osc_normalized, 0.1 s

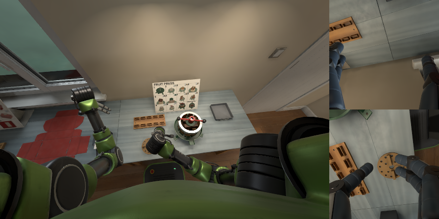R 316 -4 204, 6 -7 -100, -98 16 -7, 37, tips 0 -28 146, 12 26 146, -12 26 147. L 528 399 316, 16 -6 -99, 34 94 0, 126, tips 0 75 146, 12 -74 147, -12 -74 146. Base. Head -6 59. Camera 100 -6 950, 51 -5 -86, -10 -99 0

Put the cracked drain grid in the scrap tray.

[-0.001, 0.060, -0.130, 0.019, -0.009, 0.055, 0.42, 0.000, 0.000, 0.000, 0.000, 0.000, 0.000, 0.000, 0.000, 0.000, 0.001, 0.002, -0.001, 0.000, 0.000, 0.000, -1.00, 0.000, 0.000, 0.000, 0.000, 0.000, 0.000, 0.000, 0.000, 0.000, 0.000, 0.000, 0.000, 0.000, 0.000]
